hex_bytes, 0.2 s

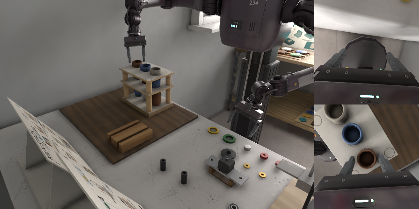R -111 379 1162, 8 94 -34, -97 0 -22, 64. L 396 643 911, -29 96 0, -68 -20 71, 110. Base. Camera 1322, -1 49 87, 100 1 0

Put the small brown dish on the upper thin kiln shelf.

8A57E86D48008008006A6800800800800800800000800800800
